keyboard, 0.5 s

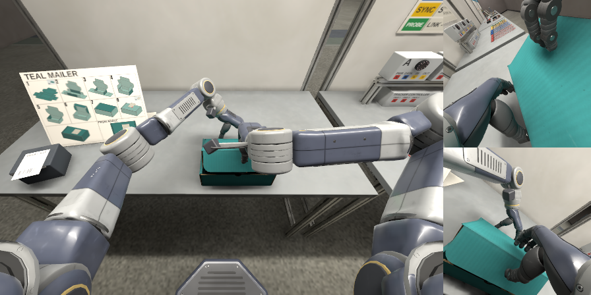R 66 381 329, 0 98 22, 0 -22 98, 55, tips 15 7 124, 21 77 126, 4 78 125, -13 75 121, -27 78 109. L 51 488 459, 1 98 -21, -100 0 -4, 95, tips 16 9 123, 21 -97 126, 4 -107 126, -13 -107 122, -28 -104 102. Base. Head 0 49. Camera 1399, 0 75 66, 100 0 0

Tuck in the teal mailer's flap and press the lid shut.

R> r2 w4 i2 x14 L> x1 index 0 -1 0
